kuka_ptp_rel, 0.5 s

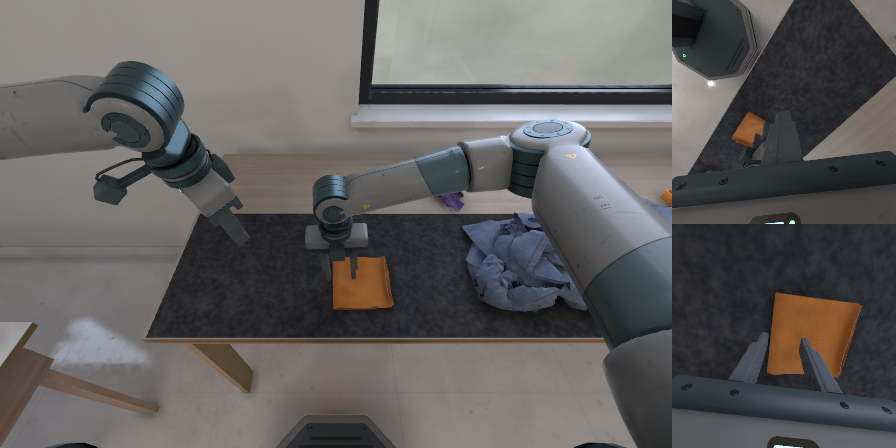R joints 84 15 -106 107 -101 79 94, 500 -12 46, 0 -7 -100, 0 -100 7, 50. L joints 94 49 -82 137 93 -88 44, 450 176 260, 12 -12 -99, 71 71 0, 0. Torso joints 735. Base. Head 0 49. Camera 134 1 657, 66 0 -75, 0 -100 0

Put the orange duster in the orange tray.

R: PTP_REL {A1 -2.24, A2 -0.49, A3 -1.21, A4 -1.78, A5 -2.27, A6 -1.27, A7 -0.45}
L: GRIP(0.2)
